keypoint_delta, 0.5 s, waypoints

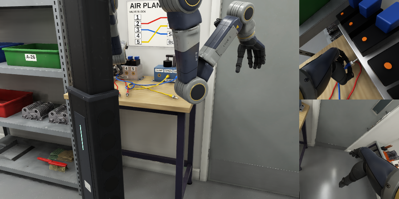R 378 205 933, 0 100 0, 75 0 67, 96, tips 15 -12 123, 21 106 124, 4 106 125, -13 107 122, -28 104 102. L -222 403 1600, 29 96 6, 90 -24 -36, 3, tips 18 -34 106, 18 -58 108, 7 -45 63, -10 -43 56, -22 -42 51. Base. Camera 1276, 0 34 94, 100 1 0

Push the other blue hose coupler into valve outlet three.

R500500500 L501499502496501504505499501t502478487i505523482m500500500r500500500l501499499 B500500500
